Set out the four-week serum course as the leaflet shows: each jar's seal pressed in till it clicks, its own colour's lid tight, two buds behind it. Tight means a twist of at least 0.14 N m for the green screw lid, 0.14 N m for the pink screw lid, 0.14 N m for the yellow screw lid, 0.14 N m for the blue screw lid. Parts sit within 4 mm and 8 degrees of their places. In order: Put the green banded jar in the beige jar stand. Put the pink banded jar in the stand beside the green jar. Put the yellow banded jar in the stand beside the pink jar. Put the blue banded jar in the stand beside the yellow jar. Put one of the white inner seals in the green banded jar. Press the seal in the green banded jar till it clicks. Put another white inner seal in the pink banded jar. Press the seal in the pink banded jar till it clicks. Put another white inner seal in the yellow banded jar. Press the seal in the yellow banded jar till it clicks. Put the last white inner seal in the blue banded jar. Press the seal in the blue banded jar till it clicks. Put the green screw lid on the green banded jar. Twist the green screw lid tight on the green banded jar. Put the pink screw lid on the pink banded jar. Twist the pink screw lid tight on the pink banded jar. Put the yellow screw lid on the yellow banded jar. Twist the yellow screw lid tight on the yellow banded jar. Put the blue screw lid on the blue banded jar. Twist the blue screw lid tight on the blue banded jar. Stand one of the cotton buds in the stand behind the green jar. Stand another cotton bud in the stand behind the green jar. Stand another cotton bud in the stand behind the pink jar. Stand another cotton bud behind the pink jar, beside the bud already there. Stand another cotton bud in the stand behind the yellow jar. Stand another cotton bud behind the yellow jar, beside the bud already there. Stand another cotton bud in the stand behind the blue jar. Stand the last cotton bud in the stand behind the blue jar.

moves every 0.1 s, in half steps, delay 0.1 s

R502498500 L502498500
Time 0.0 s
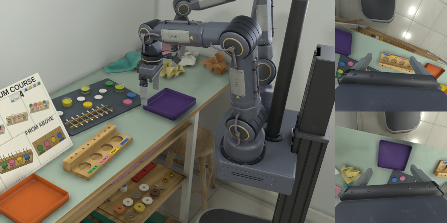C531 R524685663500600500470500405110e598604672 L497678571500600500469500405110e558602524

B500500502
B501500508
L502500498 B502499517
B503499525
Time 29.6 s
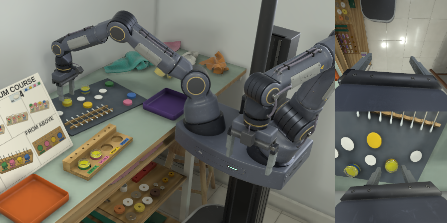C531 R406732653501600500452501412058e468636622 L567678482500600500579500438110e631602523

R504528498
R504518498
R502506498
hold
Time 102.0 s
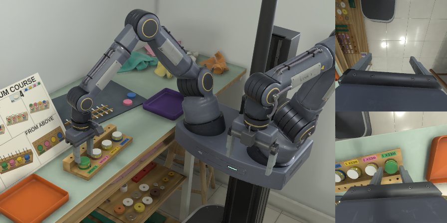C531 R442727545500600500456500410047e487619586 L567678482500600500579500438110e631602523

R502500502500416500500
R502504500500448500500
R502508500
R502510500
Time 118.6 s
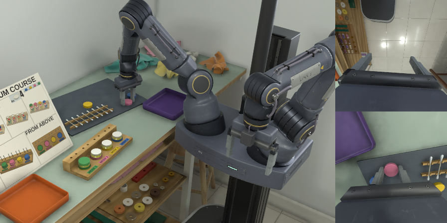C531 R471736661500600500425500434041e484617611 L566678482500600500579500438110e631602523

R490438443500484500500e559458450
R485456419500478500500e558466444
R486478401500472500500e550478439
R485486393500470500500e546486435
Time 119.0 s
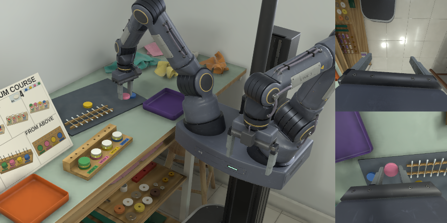C531 R468725647500600500434500425041e497609598 L567678482500600500579500438110e631602523

R485486395498470500500e542492437
R482490399498470500500e536498442
R478492398500472500500
R477490396500472500500
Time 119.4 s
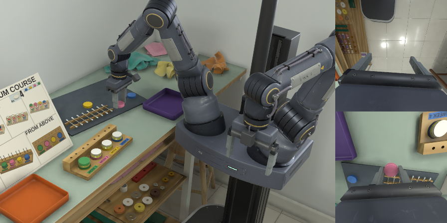C531 R464723627500600500451500413041e503609588 L567678482500600500579500438110e631602523

R478488398498472500500
R481488395498470500500
R485490393498470500500
R485488393498470500500
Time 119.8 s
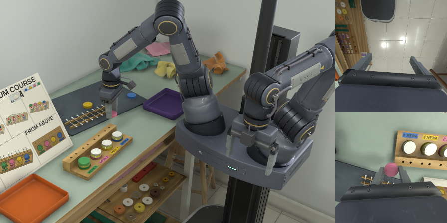C531 R459721604501600501471501404041e510610577 L567678482500600500579500438110e631602523

R483486393498472500500e527514458
R483486391500470500500
R487490395500470500500
R484494401498472500500
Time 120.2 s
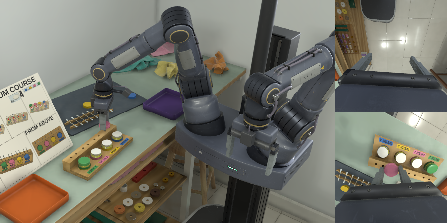C531 R455718580501600501493501400041e516613568 L567678482500600500579500438110e631603523

R482498409498474502500
R486518439498482500500
R494534468498492500500
R497532488e487518481
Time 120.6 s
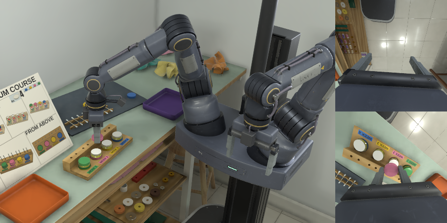C531 R451720560501600501512501401041e515618561 L567678482500600500579500438110e631603523

R500518498
hold
R502500502500498500500
hold
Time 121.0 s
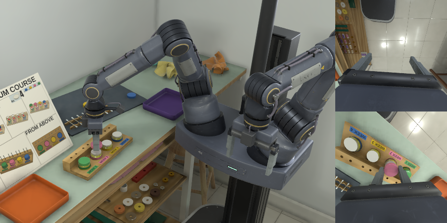C531 R451724559500600500512500401041e514619559 L567678482500600500579500438110e631602523

hold
R500514504
R498528506500502502500
R498528506
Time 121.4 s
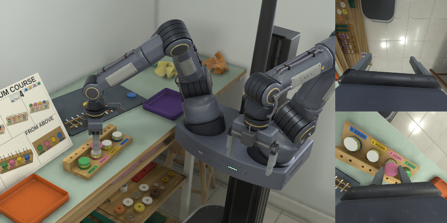C531 R451726560500600500513500401041e513620559 L567678482500600500579500438110e631602523

R500520504
R500514502
R502512502
R502512502
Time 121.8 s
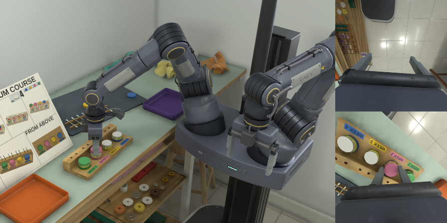C531 R450730560500600500512500401041e511621558 L567678482500600500579500438110e631602523

R500514500500506500500
R500512500500544500500
R500512500500586500500e513534461
R500512502500602500500e517540455
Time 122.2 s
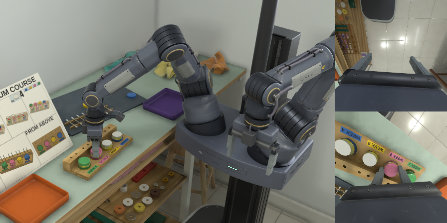C531 R451731560500600500498500400041e511623556 L567678482500600500579500438110e631602523

R500510502500606500500e515538459
R500510502500606500500e513538461
R500512502500600500500e512538465
R500512502500564502500e505526478
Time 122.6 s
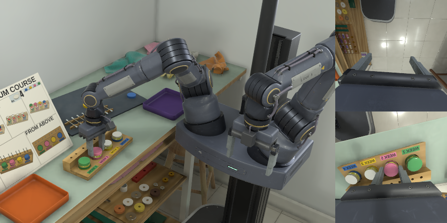C531 R451732560500600500429500430041e515630548 L567678482500600500579500438110e631602523

R500510502500524500500e501514490
hold
hold
R500506502
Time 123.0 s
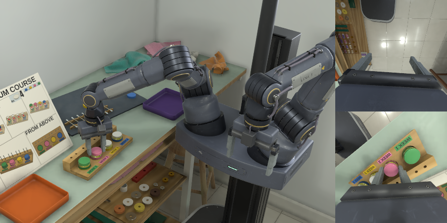C531 R451732560501600500412500453041e516633545 L567678482500600500579500438110e631602523

R498504502500500500514
R498502502500500500506
hold
hold
R500498502
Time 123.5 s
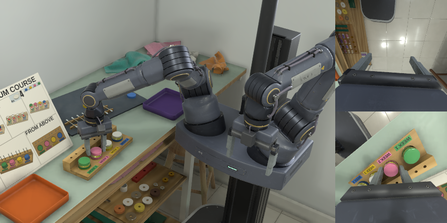C531 R450732560501600500412501453054e516633545 L567678482500600500579500438110e631603523

R502480502
R504466500500494502500
R502472500500458502500
R502490500500420500465e490472525
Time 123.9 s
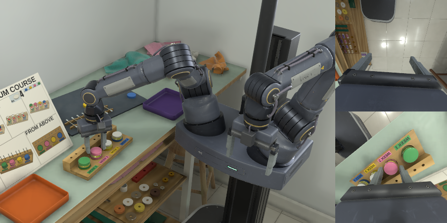C531 R450728560500600500413500451047e517631546 L567678482500600500579500438110e631602523

R500498502500406500500e484472529
R502500502500402500500
R502498504500400500500
R500498502500402500500e482476535
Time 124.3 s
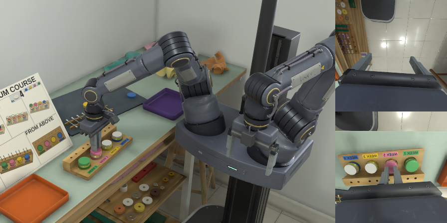C531 R450727560500600500461500408012e515624553 L567678482500600500579500438110e631602523

R500500502500400500500
R502500502500398500500
R502498502500402500500
R502496502500402500500e482484533
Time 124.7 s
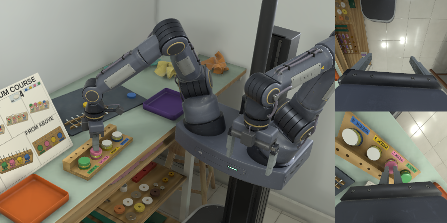C531 R450727560500600500544500410012e509617565 L567678482500600500579500438110e631602523

R500496500500402500500
R502498500502402500500
R500498502500402500500
R500498502500404500500
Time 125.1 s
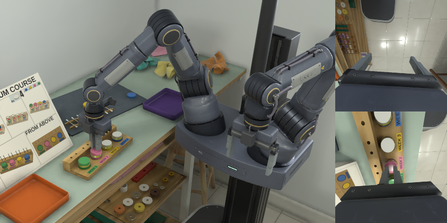C531 R450727560500600501590500456012e506614570 L567678482500600500579500438110e631602523

R502500502500400500500e482492533
R502502500500408500500
R502504500500442500500
R500506502500480500500
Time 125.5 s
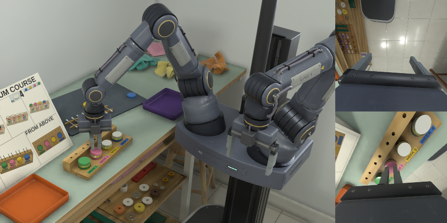C531 R450727560500600501597500526012e502613578 L567678482500600500579500438110e631602523

R502508502
R502510502
R502510500
R502512500500508502500
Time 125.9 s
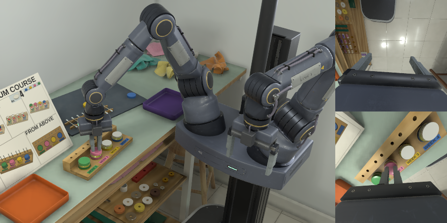C531 R450729560500600501594500535012e501613579 L567678482500600500579500438110e631602523

R502512500500548500500
R502512502500588500500e515514461
R502512502500608500500e519518451
R500512500500612500500e519520449
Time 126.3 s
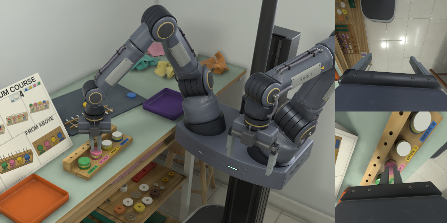C531 R450729560499600500600501492012e504615573 L567678482500600500579500438110e631602523

R500512502500616500500e519522449
R502510502500612500500e521524451
R502510502500612500500e521526451
R502510502500612500500e519528451
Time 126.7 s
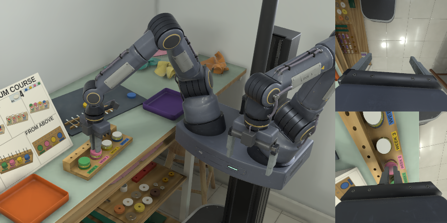C531 R450729560500600501568500427012e508618565 L567678482500600500579500438110e631602523

R502510502500614500500e519532451
R502510502500614500500e519534451
R502510504500614500500e519536453
R502510504500612500500e517538457
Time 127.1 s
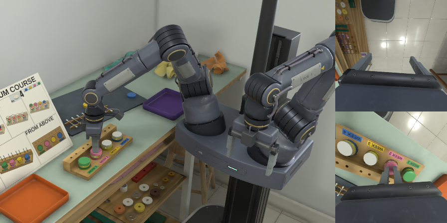C531 R450729560500600500492500400012e512623555 L567678482500600500579500438110e631602523

R502510504500614500500e517540457
R502510502500612500500e515542459
R502510502500612500500e515542461
R502510504500612500500e512542465
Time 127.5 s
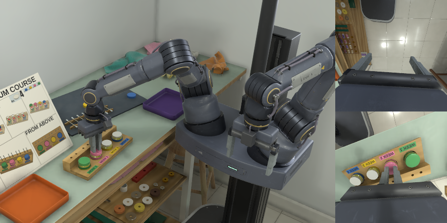C531 R450729560500600500421500439012e516630547 L567678482500600500579500438110e631602523

R502510504500612500500e510542467
R502510504500614500500e508544468
R502508502500616500500e508544472
R502506502500608500500e508540476
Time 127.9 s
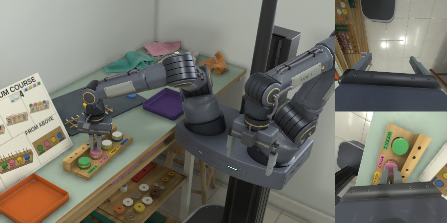C531 R450729559500600499401500517012e519638541 L567678482500600500579500438110e631602523

R502498502500566500500
R502490502500526500500
R500488502500506500500
hold
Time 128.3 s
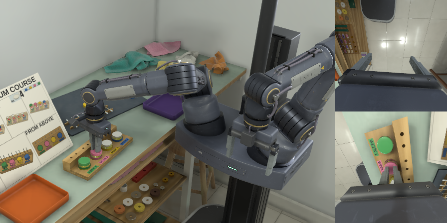C531 R450729559500600500422500563012e520642538 L567678482500600500579500438110e631602523

hold
hold
hold
R502500500500454500500
R502500500500408500500e493474518
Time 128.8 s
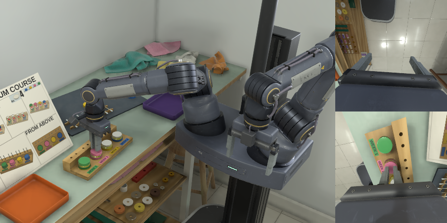C531 R450728559500600500415500552012e520641539 L567678482500600500579500438110e631602523

R502498502500390500500
R502500502500388500500
R500500502500390500500e488466525
R500500502500390500500
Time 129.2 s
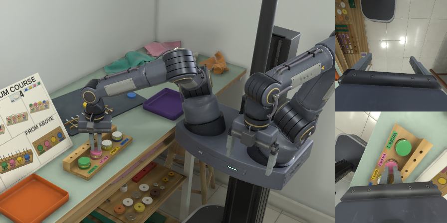C531 R451728560500600500404500472012e518633545 L567678482500600500579500438110e631602523

R502498502500390500500
R502498502500390500500e486468533
R502498502500390500500
R502498502500392500500
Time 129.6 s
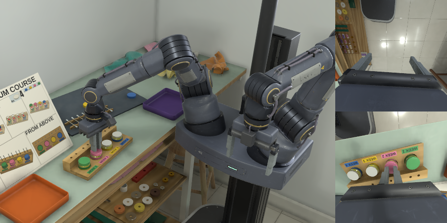C531 R451728560500600500448500415012e516627550 L567678482500600500579500438110e631602523

R502498502500392500500e481472539
R500500502500388500500
R500500502500388500500
R500498500500390500500e479476541
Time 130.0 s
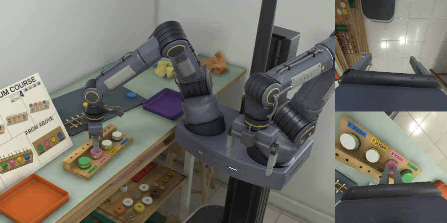C531 R450728560500600500538500407012e510619562 L567678482500600500579500438110e631603523

R502498502500390500500
R502498502500390500500
R502498502500392500500e480486539
R502498500500388500500
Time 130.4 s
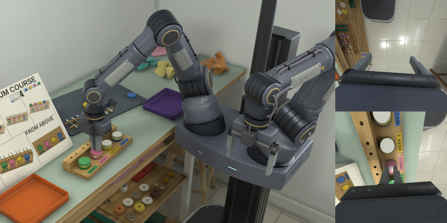C531 R450728560500600500590500456012e506615570 L567678482500600500579500438110e631602523

R502498500500390502500
R500498500500398502500
R502504500500438500500
R500508500500478500500
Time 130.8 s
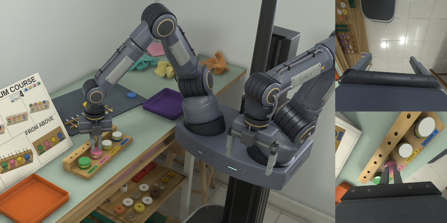C531 R450728560499600500595500531012e502613579 L567678482500600500579500438110e631602523

R502510500
R502512502
R504520502
R504532502500510498500e489516477
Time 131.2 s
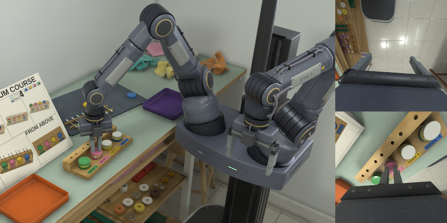C531 R450729559499600500594501535012e500613579 L567678482500600500579500438110e631602523

R502532502500548498500e498520462
R502532502500588498500e509524452
R502532502500608498500e511526447
R504532502500612498500
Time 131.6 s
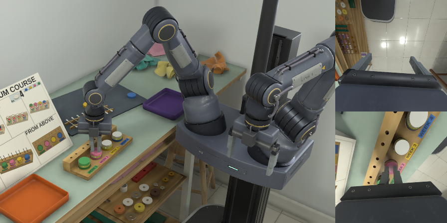C531 R450730560499600500600501493012e502615574 L567678482500600500579501438110e631602523

R504532502500616498500
R504532502500614498500
R504532502500614498500e516538441
R504532500500612498500
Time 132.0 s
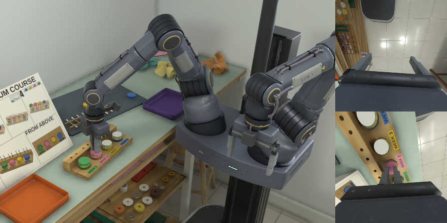C531 R450730560499600500552500415012e508619562 L567678482500600500579500438110e631602523

R504532500500612498500
R504530500500614498500
R504530500500612498500e513544447
R504530500500612500500e513548449
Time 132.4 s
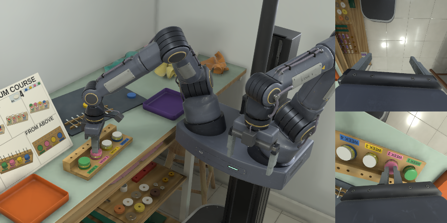C531 R450730560500600500481500402012e512623556 L567678482500600500579500438110e631602523

R504530498500612500500e513548455
R504530498498616498500e511548457
R504530500498612498500e507548460
R504530502500612498500e506548462
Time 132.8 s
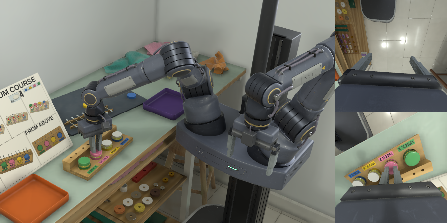C531 R450730559500600500415500448012e516631547 L567678482500600500579501438110e631602523

R504530502500614498500e506548464
R502530502500614500500e506548468
R502530502500616500500e504550470
R504530502500606498500e504546472
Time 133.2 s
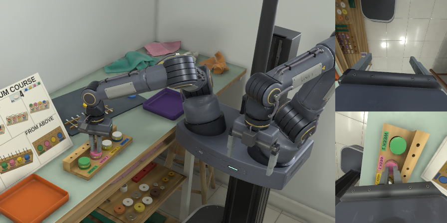C531 R450730559499600500404499528012e519638541 L567678482500600500579501438110e631602523

R502530502500566498500e499534482
R502530502500528500500e497522490
Re496516494
hold
